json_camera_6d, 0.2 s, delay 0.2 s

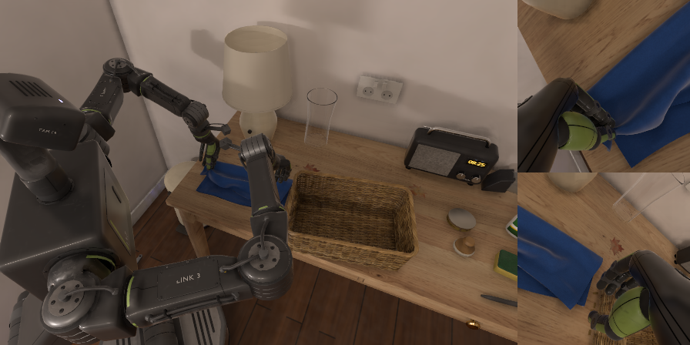R 31 30 937, 1 76 65, 46 -58 68, 31, tips 15 24 124, 21 70 126, 4 70 125, -13 70 121, -27 72 109. L -173 -24 1112, -16 92 36, -37 29 -88, 0, tips 15 -39 126, 21 -51 126, 3 -49 125, -12 -47 121, -28 -49 109. Camera 863, -3 -68 -73
{"right": {"position": [0.031, 0.030, 0.937], "rotation": [-0.890, -0.291, 0.352, 0.456, -0.579, 0.676], "gripper": 0.031, "thumb": [0.015, 0.024, 0.124], "index": [0.021, 0.070, 0.126], "middle": [0.004, 0.070, 0.125], "ring": [-0.013, 0.070, 0.121], "little": [-0.027, 0.072, 0.109]}, "left": {"position": [-0.173, -0.024, 1.112], "rotation": [0.915, 0.276, -0.295, -0.371, 0.286, -0.884], "gripper": 0.000, "thumb": [0.015, -0.039, 0.126], "index": [0.021, -0.051, 0.126], "middle": [0.003, -0.049, 0.125], "ring": [-0.012, -0.047, 0.121], "little": [-0.028, -0.049, 0.109]}}

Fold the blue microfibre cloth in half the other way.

{"right": {"position": [0.031, 0.030, 0.937], "rotation": [-0.890, -0.291, 0.351, 0.456, -0.579, 0.676], "gripper": 0.031, "thumb": [0.015, 0.024, 0.124], "index": [0.021, 0.071, 0.126], "middle": [0.004, 0.070, 0.125], "ring": [-0.013, 0.070, 0.121], "little": [-0.027, 0.071, 0.109]}, "left": {"position": [-0.174, -0.022, 1.112], "rotation": [0.915, 0.275, -0.295, -0.368, 0.269, -0.890], "gripper": 0.000, "thumb": [0.021, -0.084, 0.100], "index": [0.018, -0.026, 0.113], "middle": [0.005, -0.038, 0.119], "ring": [-0.012, -0.047, 0.122], "little": [-0.028, -0.049, 0.109]}}
